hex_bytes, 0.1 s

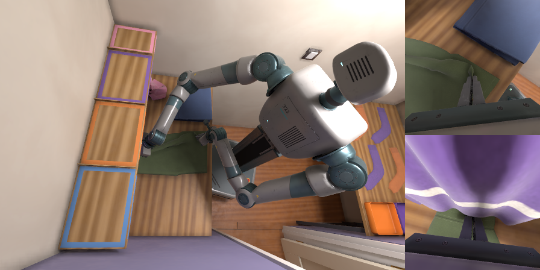R -215 1167 298, -57 81 -13, -7 11 99, 5. L 181 1168 423, -27 93 26, 71 1 70, 4. Base. Camera 1202, 16 92 35, 98 -17 0

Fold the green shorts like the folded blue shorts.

8078217F97FF7F3800D9F7FE82180480B803804DC3800800800
